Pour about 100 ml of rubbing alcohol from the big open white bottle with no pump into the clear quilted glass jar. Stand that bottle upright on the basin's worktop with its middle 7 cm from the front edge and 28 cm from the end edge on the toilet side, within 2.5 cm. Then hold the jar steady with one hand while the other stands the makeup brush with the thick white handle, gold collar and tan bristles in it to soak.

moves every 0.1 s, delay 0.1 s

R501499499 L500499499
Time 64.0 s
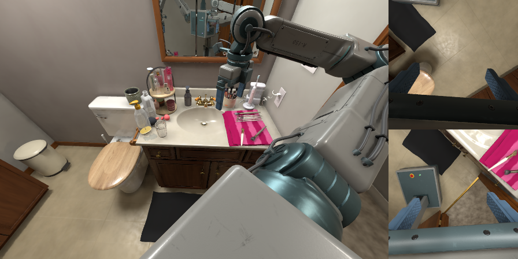C544 R529567356500600500573500568110e615534342 L361588241500600500426500432110e386475176

R497502497498500502500 L500499497501498500500
R491506495495500504500 L501498493502495500500
R482513491491501508500 L500497489504491499500
R474519485486502511500 L498497485506487499500
R467522481483503513500e493531513 L497498484507484498500
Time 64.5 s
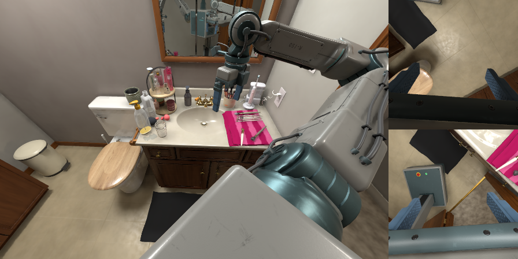C544 R525570355494600493573509567110e615536343 L361587239500600503431502427110e385477170

R465521480481503514500e495514508 L496498486508482498500
R466518480481504513500e499494501 L496499489508482498500
R467515479480505513500e498487499 L496500491509482498500
R468513480480506513500 L496502494509482498500
R468511481480506513500 L496503496510482498497
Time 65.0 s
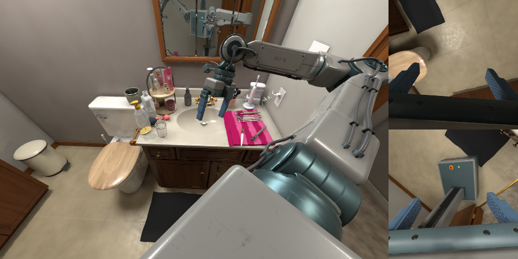C544 R511579347475591467572540556110e612542347 L359588234501599515452514413110e380495147

R469508482480507512500 L496505500510483497500
R470506482480507511500 L496506503510484496500
R472504483479508510500 L496507506510484496500
R473502484479508510500 L497508508511484495500
R475501485479508510500 L499510512512485494500
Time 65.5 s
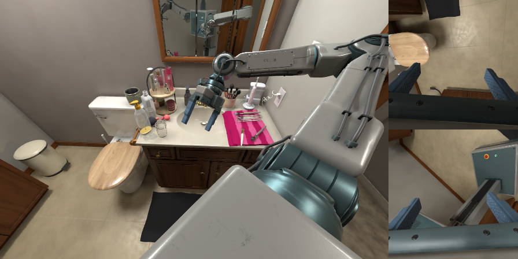C544 R498583339457572445568565533110e609529348 L357590235500596530476529407107e376521132

R476499486479508509500 L500511516512486493500
R477498487479508508500 L501512519512487492500e495551499
R478496489478508507500 L502513521512487491500e496548503
R481495492479508507500 L505514524513487490500e497570508
R486495495484507505500e480488510 L506514526512488490500e497584512
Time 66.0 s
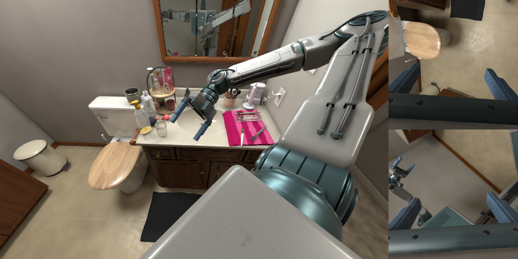C544 R488582334443546432562579502110e600519352 L357595243503589546499546411107e372550129

R492496497491504503500e490494507 L506511521510491492500e501571515
R498497498 L505505513506495495500
L503502504
hold
L502499499500500500497
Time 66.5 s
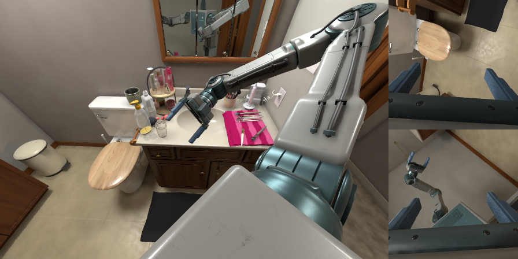C544 R485582333439536430559580490110e595516354 L359599250506583556512555417107e372574132

hold
hold
hold
hold
hold
